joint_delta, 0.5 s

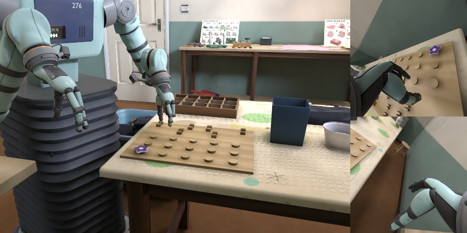R joints 23 15 -7 140 68 -149 82, 419 -197 170, 0 0 -100, 100 0 0, 81, tips 13 -10 103, 18 89 104, 3 89 105. L joints 10 31 -26 135 44 -100 57, 374 150 63, -1 -1 -100, -95 31 1, 28, tips 13 -11 104, 13 -67 105, 6 -36 62. Torso joints 195. Base. Camera 936 -476 364, -61 73 -32, 77 64 0

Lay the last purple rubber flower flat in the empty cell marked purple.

R500500500501500500500500t500500500 L601349391398418427547499t500501500i500500500m500500500 B500500500
